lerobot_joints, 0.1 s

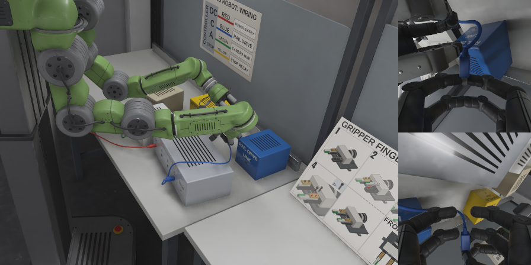R joints 1 5 68 25 90 -122 -80, 562 -19 948, -5 73 -68, -61 52 60, 18, tips 18 -18 130, 18 16 130, -18 16 130, -18 -16 130. L joints -7 -10 44 81 54 -74 -58, 631 3 984, 66 -58 -48, 19 74 -64, 2, tips 18 8 130, 18 -10 129, -18 -5 129, -18 5 129. Torso joints 710. Base. Camera 301 -1134 1726, 13 81 -57, 99 -11 7
{"right_j1.pos": 0.6, "right_j2.pos": 4.6, "right_j3.pos": 68.1, "right_j4.pos": 25.5, "right_j5.pos": 89.9, "right_j6.pos": -122.5, "right_j7.pos": -80.1, "right_grip.pos": 14, "right_thumb_x.pos": 18.4, "right_thumb_y.pos": -18.0, "right_thumb_z.pos": 130.1, "right_index_x.pos": 18.4, "right_index_y.pos": 16.2, "right_index_z.pos": 129.7, "right_middle_x.pos": -18.4, "right_middle_y.pos": 16.2, "right_middle_z.pos": 129.7, "right_ring_x.pos": -18.4, "right_ring_y.pos": -16.0, "right_ring_z.pos": 129.7, "left_j1.pos": -7.2, "left_j2.pos": -10.0, "left_j3.pos": 43.5, "left_j4.pos": 81.3, "left_j5.pos": 54.4, "left_j6.pos": -73.7, "left_j7.pos": -57.7, "left_grip.pos": 1, "left_thumb_x.pos": 18.1, "left_thumb_y.pos": 8.2, "left_thumb_z.pos": 129.7, "left_index_x.pos": 18.4, "left_index_y.pos": -9.6, "left_index_z.pos": 129.3, "left_middle_x.pos": -18.4, "left_middle_y.pos": -5.1, "left_middle_z.pos": 129.0, "left_ring_x.pos": -18.4, "left_ring_y.pos": 4.9, "left_ring_z.pos": 128.8, "t1.pos": 710.3, "forward.pos": 0.0, "left.pos": 0.0, "turn_left.pos": 0.0}

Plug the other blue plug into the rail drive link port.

{"right_j1.pos": 0.0, "right_j2.pos": 4.3, "right_j3.pos": 67.4, "right_j4.pos": 26.1, "right_j5.pos": 89.2, "right_j6.pos": -121.1, "right_j7.pos": -80.7, "right_grip.pos": 16, "right_thumb_x.pos": 18.7, "right_thumb_y.pos": -18.4, "right_thumb_z.pos": 131.4, "right_index_x.pos": 18.4, "right_index_y.pos": 17.7, "right_index_z.pos": 130.9, "right_middle_x.pos": -18.4, "right_middle_y.pos": 18.4, "right_middle_z.pos": 130.9, "right_ring_x.pos": -18.4, "right_ring_y.pos": -18.5, "right_ring_z.pos": 131.0, "left_j1.pos": -7.2, "left_j2.pos": -10.0, "left_j3.pos": 43.5, "left_j4.pos": 81.3, "left_j5.pos": 54.4, "left_j6.pos": -73.8, "left_j7.pos": -57.7, "left_grip.pos": 0, "left_thumb_x.pos": 18.2, "left_thumb_y.pos": -5.0, "left_thumb_z.pos": 122.2, "left_index_x.pos": 19.4, "left_index_y.pos": 14.4, "left_index_z.pos": 109.3, "left_middle_x.pos": -18.4, "left_middle_y.pos": 16.2, "left_middle_z.pos": 112.6, "left_ring_x.pos": -18.4, "left_ring_y.pos": -16.2, "left_ring_z.pos": 112.6, "t1.pos": 710.3, "forward.pos": 0.0, "left.pos": -0.1, "turn_left.pos": 0.0}
